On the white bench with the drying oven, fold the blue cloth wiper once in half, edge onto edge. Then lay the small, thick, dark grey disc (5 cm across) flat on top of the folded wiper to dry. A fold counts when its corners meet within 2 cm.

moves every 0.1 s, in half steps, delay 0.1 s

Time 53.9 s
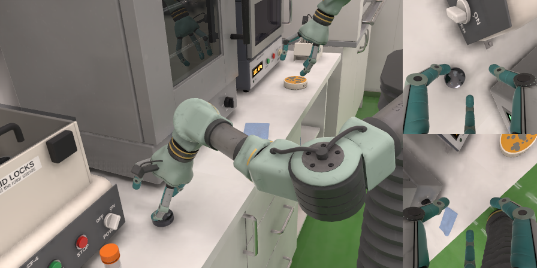C528 R571607556459590514584544469087t500449647i544525647m455526647e651530584 L463632424452585520421448533082t500548647i542475646m458476647e537581358

L494530496
L497532497
L497528499
L500522500m501500500
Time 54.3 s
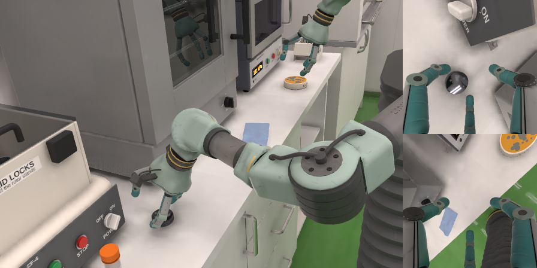C528 R571607556459590514584543469087t500449647i544525647m455526647e651530584 L461637424452585520421448533082t500548647i542475646m458476647e537583359

L504512500t500495500i494503500m506503500
L506504499t500497500i497502500m503502500
L505500498t500497500i496502500m503502500
L504500498t500492499i491505499m509505499
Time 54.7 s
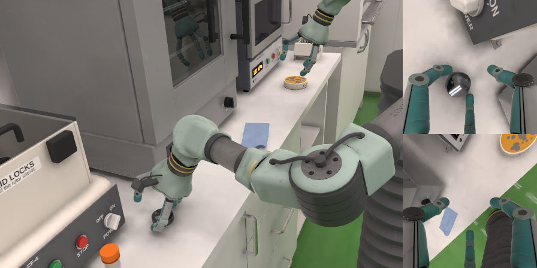C528 R571607556459590514584544469087t500449647i544525647m455526647e651530584 L462640424452585520421448533074t500545647i539478647m461478647e538585360

L504500498t500488498i486508497m515508497
L504500498t500488498i486508497m514508497
L505498498t500489497i487508496m513507496
Lt500503501i502498501m499498501
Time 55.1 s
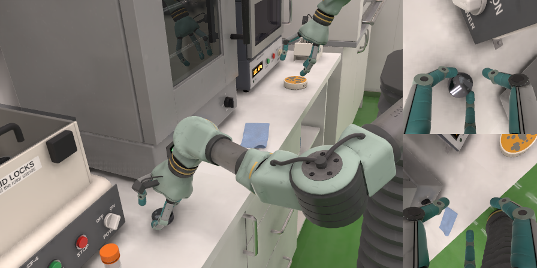C528 R571607556459590514584543469087t500449647i544525647m455526647e651530584 L462641423452585520421448533052t500533645i531484645m470484645e538585359

L505496498t500504502i501497502
L506498499m499496502
Li499498501
hold
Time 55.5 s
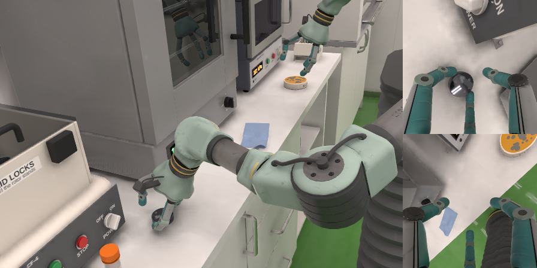C528 R571607556459590514584544469087t500449647i544525647m455526647e651530584 L462641423452585520421448533057t500536646i532482647m468482647e538585359

hold
Lt500495500m505503500
Li499500500
Lm502501500
L502498499t500499500i496501499m503501499
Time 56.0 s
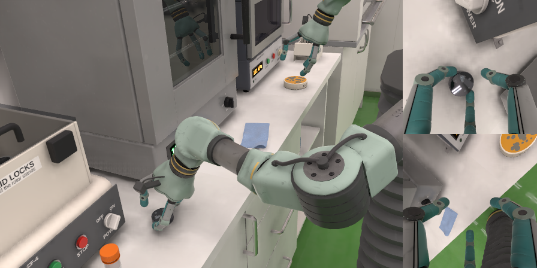C528 R571607556459590514584544469087t500449647i544525647m455526647e651530584 L463641423452585520421448533052t500532646i533483647m470484647e538585359

Lt500496499i491504498m509504497
Lt500492497i485507495m515508495
Lt500489496i481509494m518509493
hold
hold
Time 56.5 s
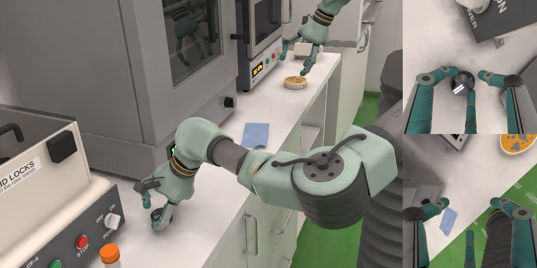C528 R571607556459590514585543469087t500449647i544525647m455526647e651530584 L463641423452585520421448533043t500524644i531486646m471488646e538585359

Lt500499500
Li483504495
Lt500501501i484503495m516503495
Lt500502501i485503496
L502494499t500502501i486502496m514502496
Lt500502500
Lt500502500i487501496m513501496
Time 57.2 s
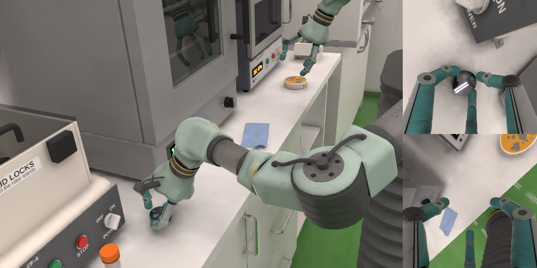C528 R571607556459590514584543469087t500449647i544525647m455526647e651530584 L462641423452585520421448533041t500522644i531488646m471490646e538585359

L504488500
L508476499t500499499i484503495m516503495
L512462497t500497499i483504495m517504494
L515452494
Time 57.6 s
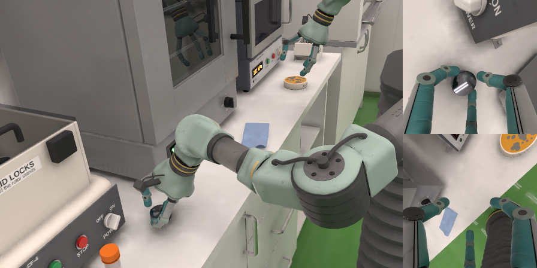C528 R571607556459590514584543469087t500449647i544525647m455526647e651530584 L463639423452585520421448533042t500523643i531488646m471489646e538584358

L515452494
L513458494
L510470498
L505482498
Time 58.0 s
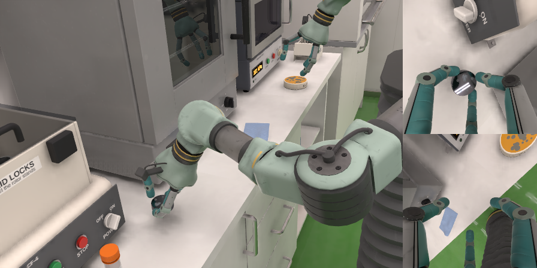C528 R571607556459590514584544469087t500449647i544525647m455526647e651530584 L465632422452585520421448533040t500520642i531488646m471490645e538581356

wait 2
Lm517503495
hold
L507494506
L514494518
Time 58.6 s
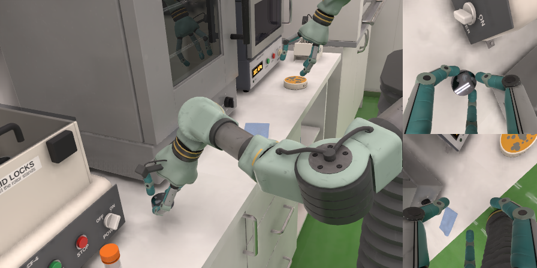C528 R571607556459590514584543469087t500449647i544525647m455526647e651530584 L465631422452585520421448533040t500520642i531488646m471490645e538580355

L527492536
L538490553
L550488570
L559486585
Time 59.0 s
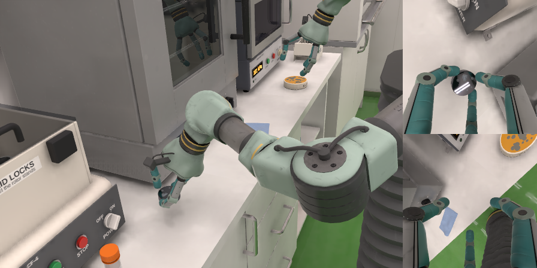C528 R571607556459590514584543469087t500449647i544525647m455526647e651530584 L470630428452585520421448533040t500520642i531488646m471490645e537580357

L567486597
L571488602t500501500
L572492604m516503495e467494574
L572496604e460470579
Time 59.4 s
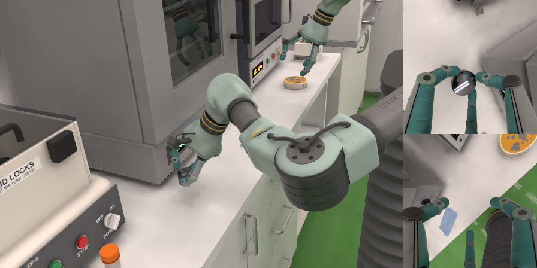C528 R571607556459590514584543469087t500449647i544525647m455526647e651530584 L481628445452585520421448533040t500521643i531488646m471490645e533582366

L572498604500502500500t500499500m517503495e457452582
L571498602e461450591
L573498603i482504495e466454598
L573498601500502500500e473460608
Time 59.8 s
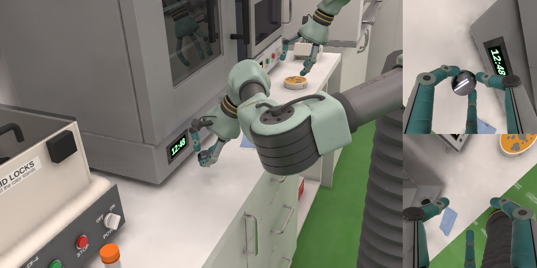C528 R571607556459590514584543469087t500449647i544525647m455526647e651530584 L493629464452585520422448533040t500520642i531488646m471490646e526576380

L573498603t500501500i483504495e481470611
L571498602500504500500i484503495m516503495e490474616
L572498604e497480619
L571500602e504476618
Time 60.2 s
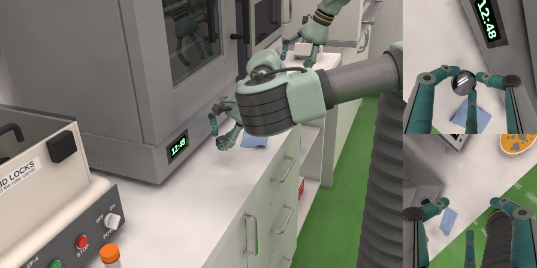C528 R571607556459590514584543469087t500449647i544525647m455526647e651530584 L505629483452585521422447535040t500521643i531488646m471490646e522570399

L573500603501502497500t500499500i483504495m517503495e511466624
L571498602m517503494e517450630
L569498599500504500500e526450624
L565500589e533456615
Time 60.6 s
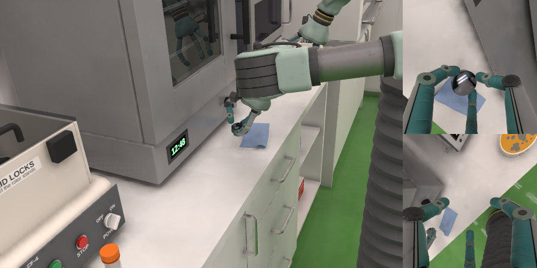C528 R571607556459590514584544469087t500449647i544525647m455526647e651530584 L517630502453585522422448535040t500520642i531488646m471490646e524564421

L554510573t500501500i483503495m516503495e534466599
L539530550i484503495e530486574
L523542527t500501501m515502496e522506545
L509538511m516502495e514512527
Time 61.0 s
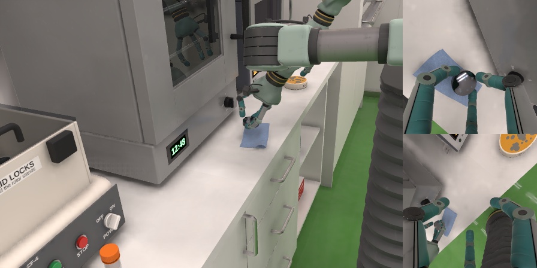C528 R571607556459590514584543469087t500449647i544525647m455526647e651530584 L526633514452585522423448536040t500521643i531489646m471490645e529557439

L503530501t500499500i483504495m517503495e507514512
L503524497i483503495e503518503
L503512497t500501500i484503496m515502496e502516499
L502508499i485502496e502512499
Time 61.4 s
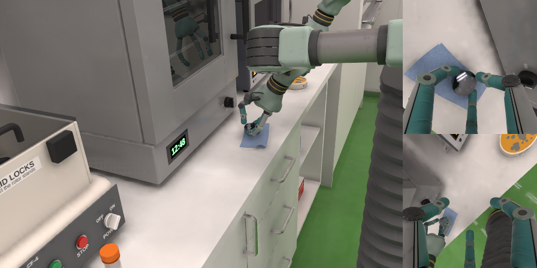C528 R571607556459590514584543469087t500449647i544525647m455526647e651530584 L526639515453585522423448536040t500520643i531489646m471490646e531559443

L501508497t500502500i486502496m514501496e502506504
Lt500501500e502502504
L501498497i485503495m515502495
Lt500498500i483504495m517503495
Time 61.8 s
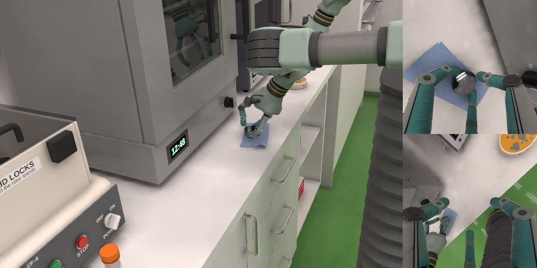C528 R571607556459590514584543469087t500449647i544525647m455526647e651531584 L526641515453585522423448537041t500522643i531488646m471490646e531560443

Lm517503494
Lt500498499
hold
L505496496t500501501i485502496m515502496
L509498496t500502501
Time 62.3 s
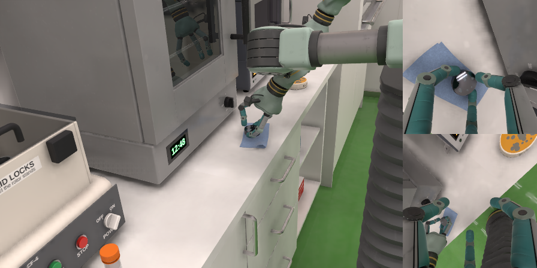C528 R571607556459590514584544469087t500449647i544525647m455526647e651530584 L526641515453585522423448536039t500520642i531489646m471490645e531560443

L509500496i484502496
L507502497i485502496
L505502496t500501500m514502496
hold
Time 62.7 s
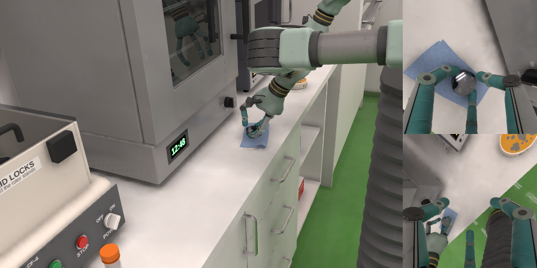C528 R571607556459590514584544469087t500449647i544525647m455526647e651530584 L528641515452585522423448536041t500522643i531489646m471490646e531560443

Lt500501500i488503496m512503496
Lt500505502i492501499m507500499
Lt500510503i498498500m501497500
Lt500510503i500496501m498495501
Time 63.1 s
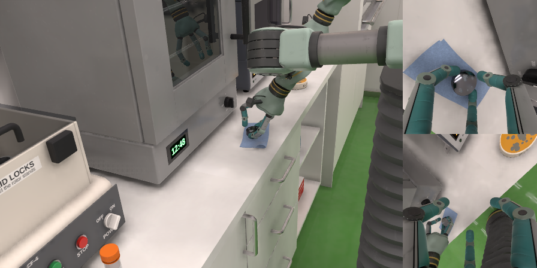C528 R571607556459590514584544469087t500449647i544525647m455526647e651530584 L528641515453585522423448536044t500525644i531489646m471490646e532561443

Lm499495501
Li498496500m500495500
Lt500504500i501494500m498493500
L501498497i501493500m498492500
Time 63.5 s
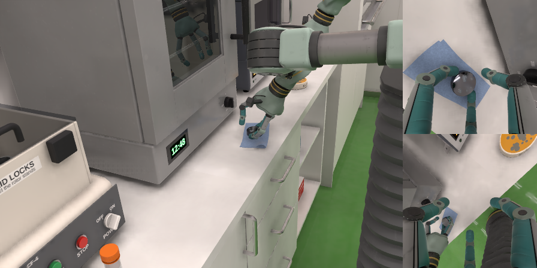C528 R571607556459590514584544469087t500449647i544525647m455526647e651530584 L528641515452585522423448536052t500533647i532486646m469486647e531560443

L501498497i501492500m499492500
Lm499493500
Lt500504500i503492500m496492500
L502498495i504493501
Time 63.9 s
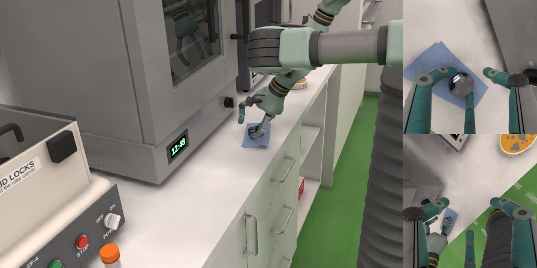C528 R571607556459590514584544469087t500449647i544525647m455526647e651530584 L527641515452585522423447536058t500537647i532481646m468481646e531560443

L502498495t500506500i507492501m492492501
L502496495i508493501m492493501
L503488497t500507500i513491500m488492500
L503478497t500514500i521487499m479488499
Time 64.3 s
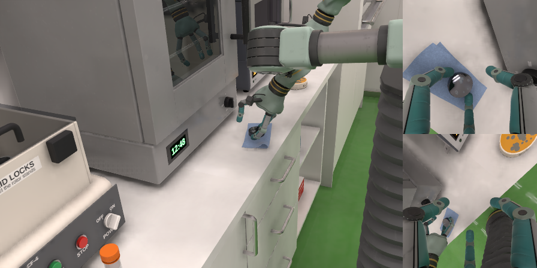C528 R571607556459590514584544469087t500449647i544525647m455526647e651530584 L528640515452585522423448536069t500543647i535477646m464476646e531560443

L502460490i520489499m480489499
L504444479i510497500m491497500
L507432462i499504501m502504501
L513430440i494506501m506506501
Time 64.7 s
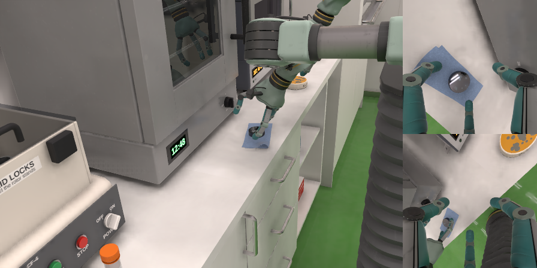C528 R571607556459590514584543469087t500449647i544525647m455526647e651530584 L528633513453585522423448536107t500556647i555467646m445467646e530556442

L516432426
L517436423
L515444430
L513452440
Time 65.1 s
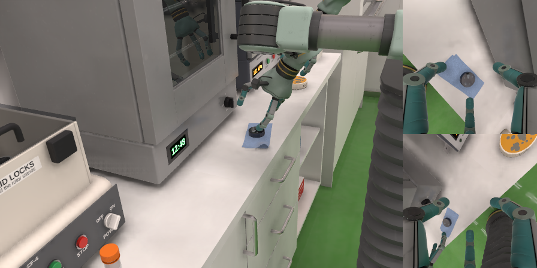C528 R571607556459590514584544469087t500449647i544525647m455526647e651530584 L531622501452585522423447536097t500556647i549472647m451472647e527546433

L510464452
L508472464
L504480474
L504488485
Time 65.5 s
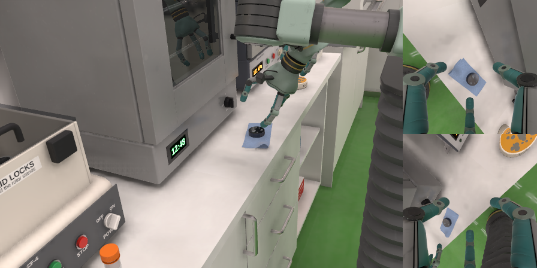C528 R571607556459590514584544469087t500449647i544525647m455526647e651530584 L532616494452585522423448536097t500556647i549472647m451472647e525540426

hold
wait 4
L500498496
L499498494
hold
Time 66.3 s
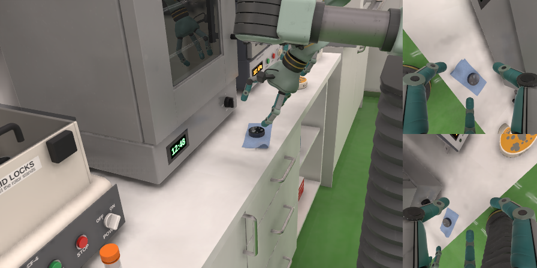C528 R571607556459590514584544469087t500449647i544525647m455526647e651530584 L533615493453585522423448536097t500556647i549472647m451472647e525539425

hold
L501498497
hold
hold
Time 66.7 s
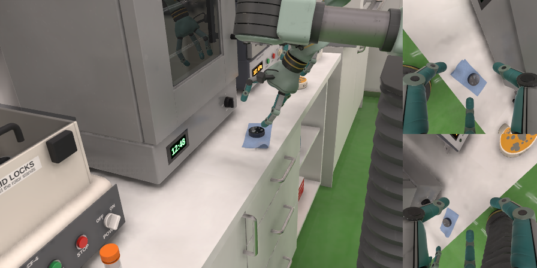C528 R571607556459590514584544469087t500449647i544525647m455526647e651530584 L532615492453585522423448536097t500556647i549472647m451472647e525539425

hold
hold
hold
hold
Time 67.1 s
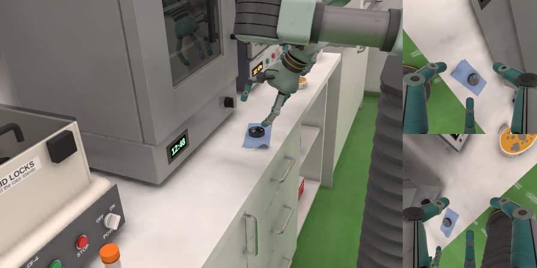C528 R571607556459590514584544469087t500449647i544525647m455526647e651530584 L532615492453585522423448536097t500556647i549472647m451472647e525539425

hold
hold
hold
hold
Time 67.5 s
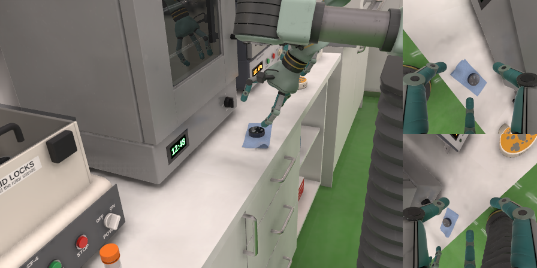C528 R571607556459590514584544469087t500449647i544525647m455526647e651530584 L532615492453585522423448536097t500556647i549472647m451472647e525539425

done
